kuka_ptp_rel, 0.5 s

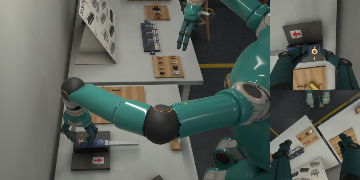R joints 126 50 -50 114 116 -111 10, 368 -53 242, 0 0 -100, 0 100 0, 126, tips 0 -75 146, 12 74 147, -12 74 147. L joints 131 91 -113 83 -70 77 33, 538 461 71, 0 0 -100, 94 34 0, 32, tips 0 25 146, 12 -24 147, -12 -25 146. Torso joints 364. Camera 79 996 971, 32 -65 -69, -88 -47 3

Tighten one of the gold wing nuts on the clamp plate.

L: GRIP(14.1)
L: SET_thumb({thumb_x 0.0, thumb_y -7.6, thumb_z 0.0})
L: SET_index({index_x 0.0, index_y 7.2, index_z 0.0})
L: SET_middle({middle_x 0.0, middle_y 7.1, middle_z 0.0})
